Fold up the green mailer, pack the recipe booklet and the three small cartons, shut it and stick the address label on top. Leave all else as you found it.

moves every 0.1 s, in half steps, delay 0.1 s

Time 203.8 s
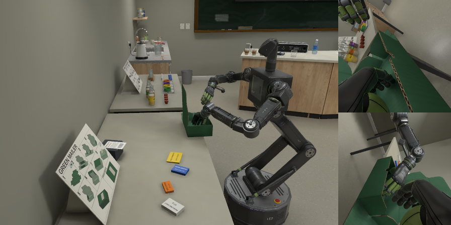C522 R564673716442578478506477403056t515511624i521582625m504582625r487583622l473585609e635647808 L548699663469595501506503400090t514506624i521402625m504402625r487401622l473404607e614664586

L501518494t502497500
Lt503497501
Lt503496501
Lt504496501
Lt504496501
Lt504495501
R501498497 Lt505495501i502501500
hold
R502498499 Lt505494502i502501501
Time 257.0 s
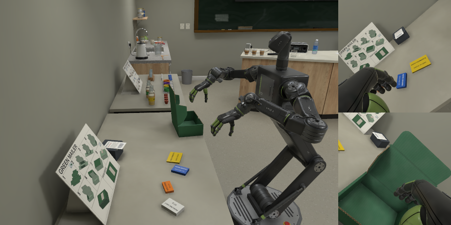C522 R550652671488599497404488474088t515495624i521598626m504599625r488599621l473598606e614625745 L566652547488599500599512499070t515496625i521411626m504411626r487410622l473408608e648622491

B494556502
B494552502
B494546502
R502498503500500500500 B495540502
B496533501
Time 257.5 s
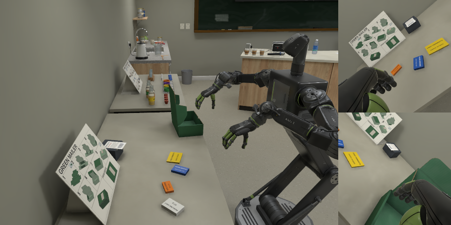C522 R557652640488599498405488473088t515495624i521598626m504599625r488599621l473598606e621625715 L574652516488599500599512500070t515496625i521411626m504411626r487410622l473408608e656622461

R500500504 B497525501
B498517501
B500509500
B504504502
B513505507
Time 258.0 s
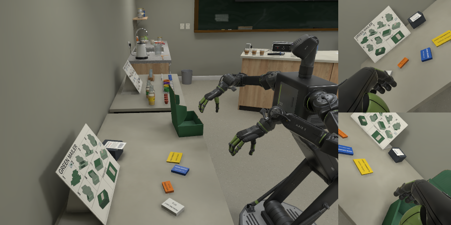C522 R560652627488599498405488473088t515495624i521598626m504599625r488599621l473598606e624625702 L577652504487599500599513500070t515496625i521411626m504411626r487410622l473408608e659622449

B525511513
B537517519
B545521524
R493500490 B550523527
B551524527
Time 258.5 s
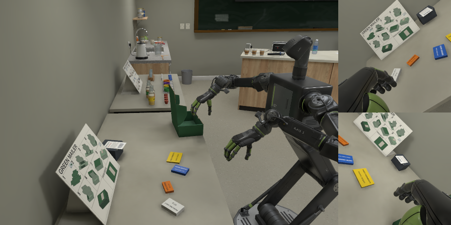C522 R544652612488599497406488467088t515495624i521598626m504599625r488599621l473598606e602626689 L568652490487599499599513506070t515496625i521411626m504411626r487410622l473408608e653622439

B548523525
B542520522
B533515518
B522510512
B509504505
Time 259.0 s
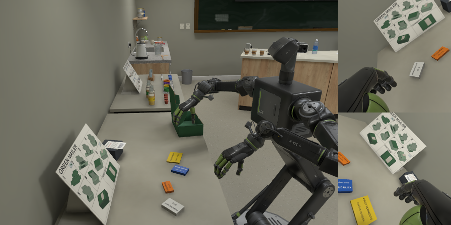C522 R518652583489599496410488459088t515495624i521598626m504599625r488599621l473598606e571625667 L553652464488599498598512515070t515496625i521411626m504411626r487410622l473408608e644622422

hold
hold
hold
hold
hold
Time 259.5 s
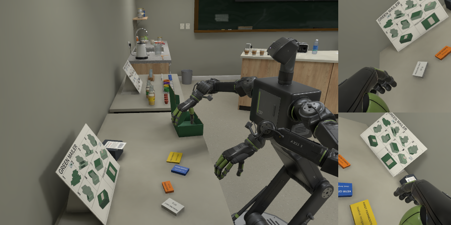C522 R518651582488599496410488458088t515495624i521598626m504599625r488599621l473598606e568625665 L554651463487599498598513515070t515496625i521411626m504411626r487410622l473408608e643622421

hold
hold
hold
hold
R499502487t500505500i500496500m500495500r500495500l500495502
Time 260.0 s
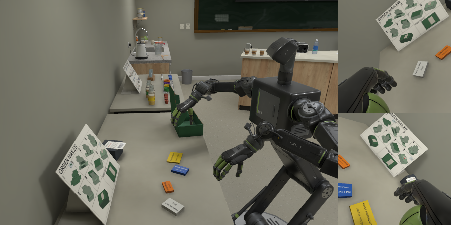C522 R517652581489599496410488458088t515495624i521598626m504599625r488599621l473598606e568625665 L553652462488599498598512516070t515496625i521411626m504411626r487410622l473408608e643622421

R491508468499502498500t500512500i500489500m500488500r500487500l500489503
R486514445501504497500i500489500m500488500l500488503
R483518425501504497500t500511500i500489500m500488500r500489500l499495501
R480522410500506496500t500504500i500499500m500499500r500496500l499501499
R481522405500506496500t500517499i500492500m500496500r500497500l499502498
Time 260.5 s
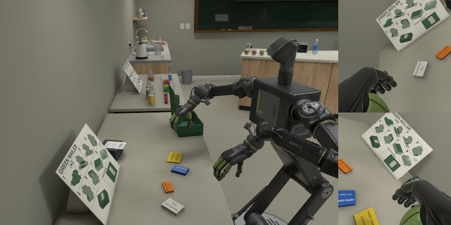C522 R513655570491599496409490460064t515507625i521586626m504586625r488586621l474582611e558633653 L553652462488599498598512516070t515496625i521411626m504411626r487410622l473408608e643622421

R480522403501506497500t500502500i500498500m500498500
R480524403501506497500t501515498i500490499m500492499
R481524405498506497500t500494500i500501500m500499500
R481524408498506497500e477508410
R478524407498506497500
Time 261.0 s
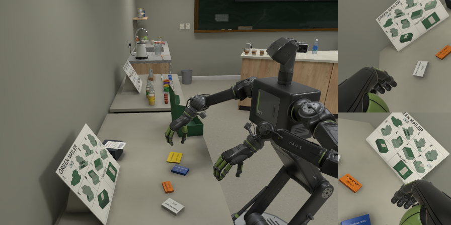C522 R507662543495600496406494466043t516520624i521578625m504579625r488583621l473584609e546641625 L553652462488599498598512516070t515496625i521411626m504411626r487410622l473408608e643622421

R478524407498506497500
R478524407498504497500
R478524407498504497500
R479528411499506498500
R480534420499506498500
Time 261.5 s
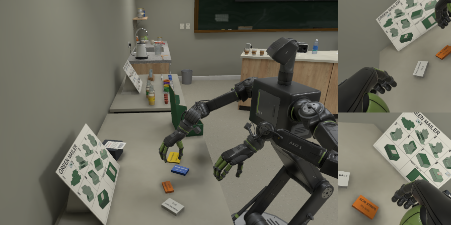C522 R500670516500600496405498470055t515512624i521582626m504582625r488583621l473584609e543641598 L553652462488599498598512516070t515496625i521411626m504411626r487410622l473408608e643622421

R484544442499504498500
R489552464
R496550486497502499500
R498538501e507510496
R500518504498500501500
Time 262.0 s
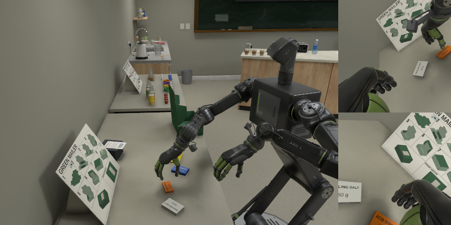C522 R496682501502600496404501473055t515512624i521582626m504582625r488583621l473584609e547642582 L553652462488599498598512516070t515496625i521411626m504411626r487410622l473408608e643622421

R499504503
hold
hold
hold
R502496503
R500502504
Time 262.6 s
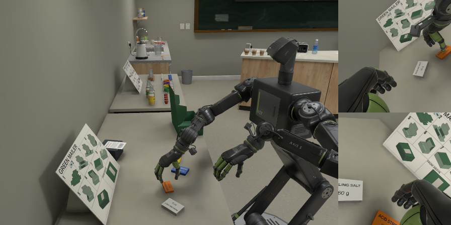C522 R496685501501600495404500473055t515512624i521582626m504582625r488583621l473584609e547643583 L553652462488599498598512516070t515496625i521411626m504411626r487410622l473408608e643622421

R500514504
R502528503500502500500
R502542503
R502544506
R500532504
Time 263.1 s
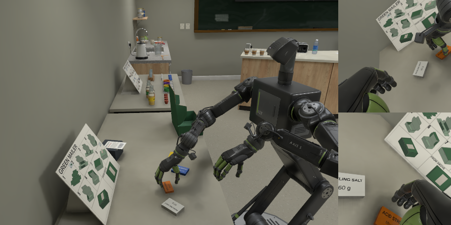C522 R496693502502600495403500474055t515512624i521582626m504582625r488583621l473584609e548645582 L553652462488599498598512516070t515496625i521411626m504411626r487410622l473408608e643622421

R500524504
R499518503
R499514503
R501510502
R504506502
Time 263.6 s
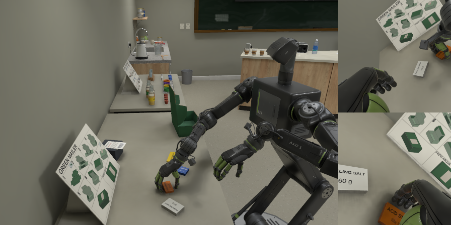C522 R496699502501600495403500474055t515512624i521582626m504582625r488583621l473584609e550648582 L553652462488599498598512516070t515496625i521411626m504411626r487410622l473408608e643622421

R504504502
hold
hold
Rt500505500i500496500m500495500r500495500l500494500
hold
R504500502t500505500i500495500r500495500l500495500
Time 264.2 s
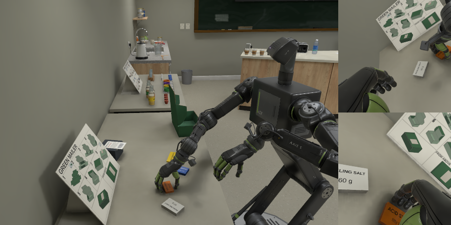C522 R496699502501600495403499474052t515514624i521580626m504581625r488580621l473581609e550648582 L553652462488599498598512516070t515496625i521411626m504411626r487410622l473408608e643622421

Rt500504500i500495500m500496501r500495500l500495500
R502500503t500504500i500494500m500496501r500495500l500495500
Rt500504500i500494499m500495500r500495500l500495500
R502502503t500504500i500494500m500495500r500495500l500495500
Rt499500500i500497500m500495500r500495500l500495500
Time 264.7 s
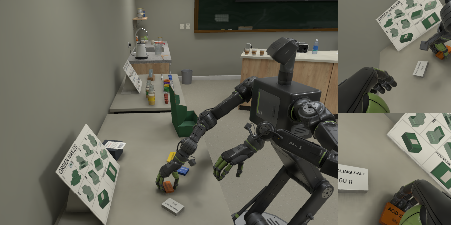C522 R496699502501600495403500474039t515519624i521572625m504575625r488573621l473573609e550648582 L553652462488599498598512516070t515496625i521411626m504411626r487410622l473408608e643622421

Rt500499500i501500500m500495500r499500500l500495500
Ri500501500m500495500r500501500l500495500
Rm500495500l500495500
Rt500508499i500495499m500499500r500499500l499500500
Rt501519496i500489498m500497499r500498500l500501500
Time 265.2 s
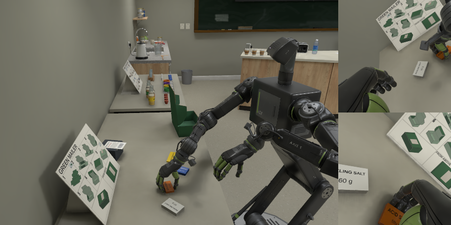C522 R496699502501600495403500474039t515517625i521572626m504570625r487572622l473565609e550648582 L553652462488599498598512516070t515496625i521411626m504411626r487410622l473408608e643622421

Rt502529492i500485496m500494498r500496499
Rt502529492i499485496m501493498r500496499
Rt502529492i499483496m501491498l500499500
hold
hold
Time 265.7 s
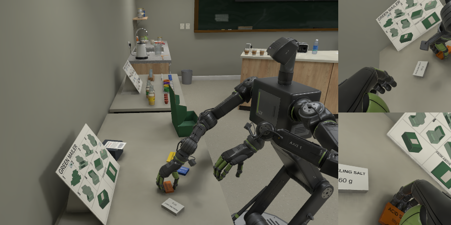C522 R496699502501600495403500474034t516521624i521570626m504570625r487570621l473566609e550648582 L553652462488599498598512516070t515496625i521411626m504411626r487410622l473408608e643622421

Rm500491497
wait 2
R502496503
R502490503
R501478502
R501464502
R502442503e483476504
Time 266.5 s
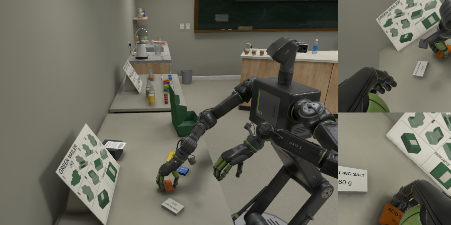C522 R496696502501600495403500474034t516521624i521570626m504570625r487570621l473566609e550648582 L553652462488599498598512516070t515496625i521411626m504411626r487410622l473408608e643622421

R500422504 L499498503
R503410508 L490502507500496500500
R505408516 L475508509502490499500
R509426537501498502500 L450516515503482498500
R513450561501496502500t500528492i499483495 L429524520503476498500
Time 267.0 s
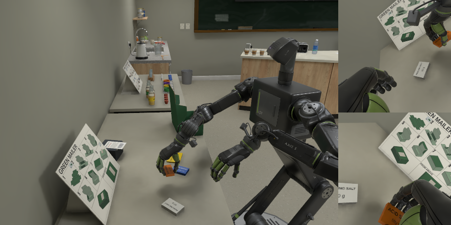C522 R497675504501600495403499474034t516521624i521570626m504570625r487570621l473566609e545641585 L549654463488599499597512521070t515496625i521411626m504411626r487410622l473408608e639624421

R518472583499494503500e488506584 L414530525502470496500
R524486599500494504500e494510601 L406532525502468496500
R527494604500494504500 L405534526505468497500
R527494604500494504500 L406534525505466497500
R527496604500492504500 L405534523503466498500
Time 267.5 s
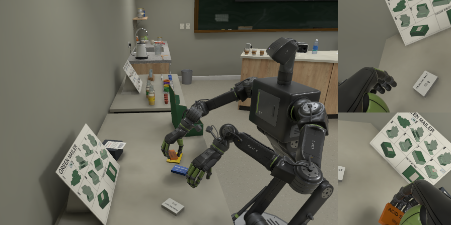C522 R502669529496600495405495469034t515521624i520570626m504570625r487570621l473566609e544642609 L524663469493600501587506548070t515496625i521411626m504411626r487410622l473408608e611635433

R524496604499492503500 L405534523503466498500
R524496604501494502500 L410536523503468498500e418500576
R524496604502494503500 L418540520503470498500
R526496602500492504500e544472609 L438550514503476501500
R527494601500492504500 L460560509501486502500
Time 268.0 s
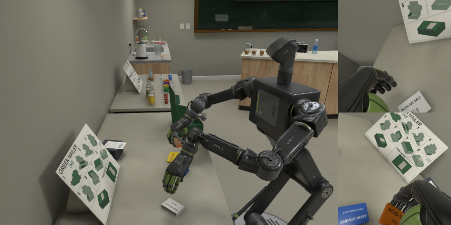C522 R509668557492600495408491463034t515521624i520570626m504570625r487570621l473566609e552642638 L499674476497600503569500572070t515496625i521411626m504411626r487410622l473408608e588637454

R527492597500494504500 L482554502501492502500
R523494587499494503500 L496536498
R517496563501496502500 L502518496
R511496538501498502500
R506496517
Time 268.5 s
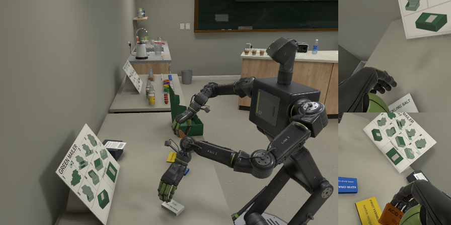C522 R515667580489599495410488458034t515521624i520570626m504570625r487570621l473566609e568631664 L496685477496600503566500575070t515496625i521411626m504411626r487410622l473408608e585641462

R503498505
hold
R502498499
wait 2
L503498498
R503496498
L503498498
hold
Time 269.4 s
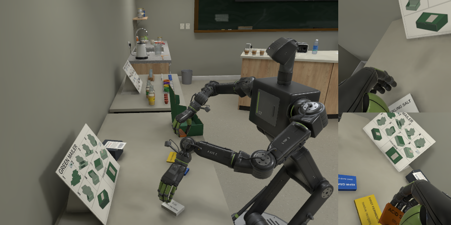C522 R515667581489599495410488458034t515521624i520570626m504570625r487570621l473566609e570629666 L496685476496600503566500575070t515496625i521411626m504411626r487410622l473408608e585641462

hold
hold
L503510498
L505522497
L508536497
L508544497
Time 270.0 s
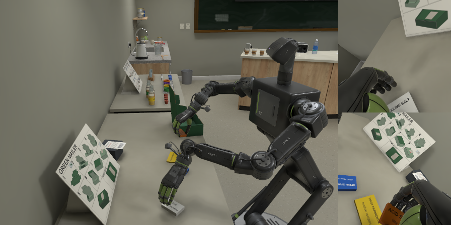C522 R515667581489599495410488458034t515521624i520570626m504570625r487570621l473566609e570629666 L496689476496600504566500575070t515496625i521411626m504411626r487410622l473408608e586642462

L506540498
L503528498500502500500
L503520498
L502516499
L502512499e498498504
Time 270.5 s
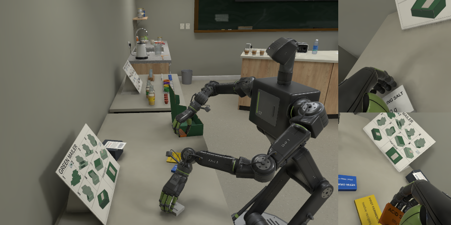C522 R515667581489599495410488458034t515521624i520570626m504570625r487570621l473566609e570629666 L497698476496600503566500575070t515496625i521411626m504411626r487410622l473408608e587646463

L503508498
L503504498
Lm500499500
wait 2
Lt500496500i500503500m500505500r500505500l500505501
hold
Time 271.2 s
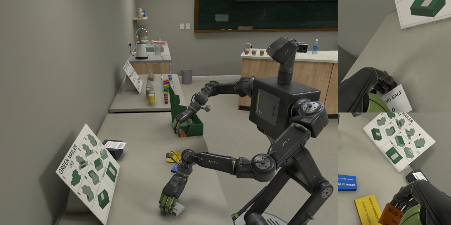C522 R515667581489599495410488458034t515521624i520570626m504570625r487570621l473566609e570629666 L497699476496600503566501575070t515496625i521411626m504411625r487410622l473408608e587646463

Lt500496500i500503500r500505500l499505500
Lt500496500i500503500m500505501r500505500l499504500
Lt500496500i500504500r500505500l500504500
Lt500496500m500505501r500505500l500505500
Lt500496500i500504500m500505500r500505500l500505500
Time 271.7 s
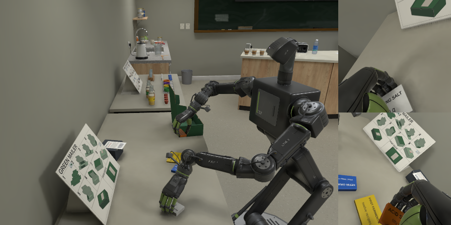C522 R515667581489599495410488458034t515521624i520570626m504570625r487570621l473566609e570629666 L496699475496600503566501575059t515489625i521417626m504415625r487419622l473417609e587646463

Lt500496500i500504500m500505500r500505500l500505500
Lt500501500i500504500m500505500r500500499l500505500
Li500505500m500505500r500499500l500505500
Li500501500m500505500l500505500
Lm500505500l500505500
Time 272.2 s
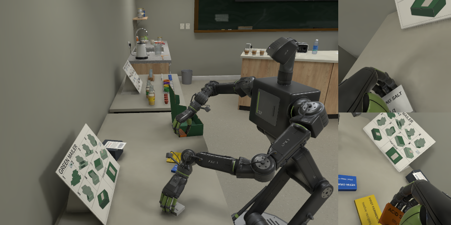C522 R515667581489599495410488458034t515521624i520570626m504570625r487570621l473566609e570629666 L496699475496600503566501575054t515490625i521421626m504420625r487420621l473425609e587646463

Lm500505500l500505500
Lt500499500i500501500m500499500l500497500
Lt500488499i500507499m500502500r500502500
Lt501476497i500512498m500505499r500503500
Lt502470494i500516497m500508499r500504499
L504500500m500508498r500504499
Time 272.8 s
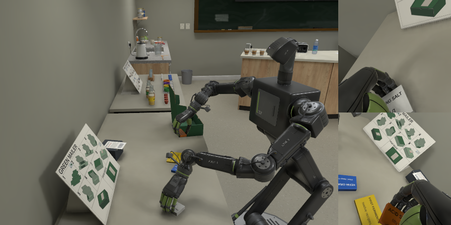C522 R515667581489599495410488458034t515521624i520570626m504570625r487570621l473566609e570629666 L497699475496600503566501575051t515487624i521422626m504422625r487421622l473425609e587646463

L504496500t502471493i500518496m500511498l500502500
L504486500t501471494
L503470501
L503450501m500509498
L503428501
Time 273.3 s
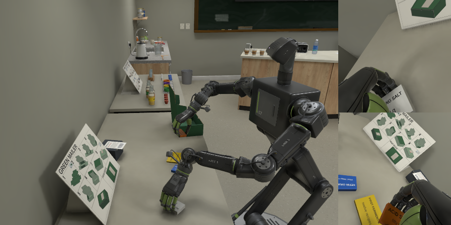C522 R515667581489599495410488458034t515521624i520570626m504570625r487570621l473566609e570629666 L497697476496600503566500575049t516487624i521423625m504423625r487422621l473426609e587646463

L504414500
L511406498498502501500e493462478
L527416494498508501500
L549436487498516501500
L572460482497524502500
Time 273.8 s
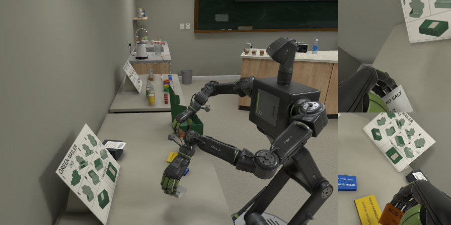C522 R515667581489599495410488458034t515521624i520570626m504570625r487570621l473566609e570629666 L499675475495600503568501573049t516487624i521423625m504423625r487423621l473427609e587638456

L589480479495532503500
L599492476495536503500
R502498499 L604494476495536503500e601494425
L604494476495536503500e608482431
L603494479497536502500
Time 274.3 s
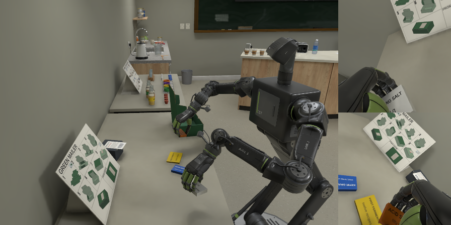C522 R515667581489599495410488458034t515521624i520570626m504570625r487570621l473566609e570629666 L523669469492600499586507550049t516487624i521423625m504423625r487423621l473427609e609638436

L600494481497536502500
L595494481495534503500
L580494484497528502500
L556496487498520501500
L532496494500512500500
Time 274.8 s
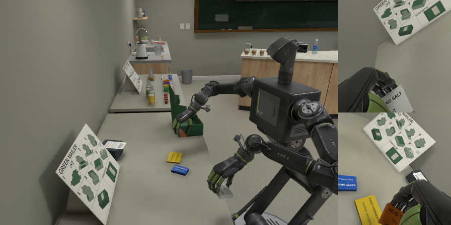C522 R515667581489599495410488458034t515521624i520570626m504570625r487570621l473566609e570629666 L548667463488599498597512521049t516487624i521423625m504423625r487423621l473427609e639629423

L513498499
hold
hold
hold
hold
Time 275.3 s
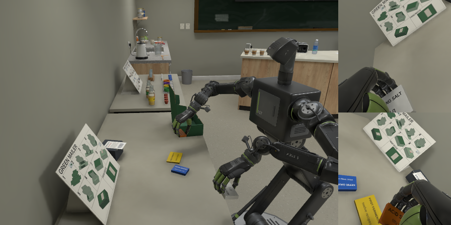C522 R515667581489599495410488458034t515521624i520570626m504570625r487570621l473566609e570629665 L552667462488599498598512516049t516487624i521423625m504423625r487423621l473427609e645626421

B500500499
Lt500470493i499517497m501509498r501503500 B499501492
B496504480
B493507466
L506496498498500501500 B490509453
B488511442
